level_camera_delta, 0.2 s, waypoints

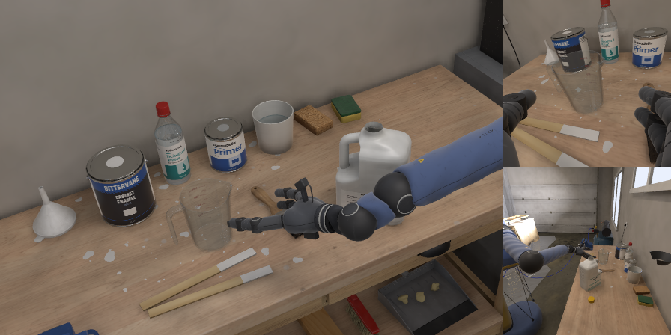R -83 1021 1082, -75 35 56, 65 26 71, 134, tips 0 -79 177, 15 77 178, -15 78 178. Camera 1174, -6 64 77, 99 10 0

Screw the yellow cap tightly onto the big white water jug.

R585437500462497522502t500500500i500500501m500500500
